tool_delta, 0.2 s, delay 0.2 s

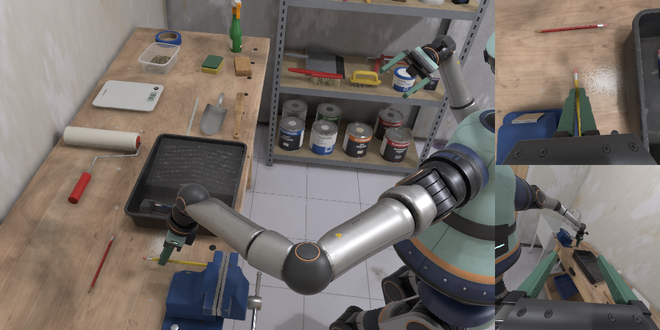R 417 618 1033, -74 12 -66, -64 -42 64, 80. L -168 882 641, -35 93 4, 11 -1 99, 6. Camera 925, 2 67 74, 100 -4 0

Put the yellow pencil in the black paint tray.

R500500500 L532525430500499501494
